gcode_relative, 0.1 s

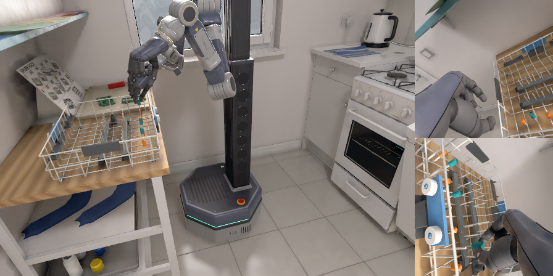R 383 176 956, 35 -26 -90, 71 70 7, 1, tips 16 35 124, 16 57 126, 7 44 68, -10 41 60, -21 40 55. L 344 421 1097, 17 0 -98, -95 -26 -17, 17, tips 15 -24 124, 15 -69 125, 6 -43 75, -10 -41 66, -21 -40 59. Base. Camera 332 1215 1328, -19 -85 -50, -97 25 -6

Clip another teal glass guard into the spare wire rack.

T1 G91 G1 X0.5 Y-0.2 Z-1.3 A0.0 B0.0 C0.0 S0.0
